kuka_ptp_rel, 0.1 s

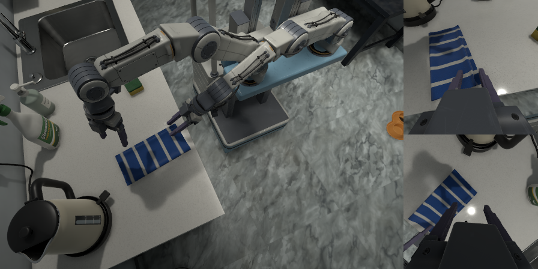R joints 77 42 45 0 80 -35, 414 -763 1046, 6 -23 -97, -68 -72 14, 64. L joints -77 64 39 28 34 -38, 398 -583 938, -9 -75 -65, -99 13 -1, 38. Torso joints 608. Camera 754 -575 1630, -38 11 -92, 39 92 -5

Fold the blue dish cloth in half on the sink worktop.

L: PTP_REL {A1 -0.04, A2 -0.43, A3 0.42, A4 -0.08, A5 0.00, A6 0.10}
L: GRIP(46.0)
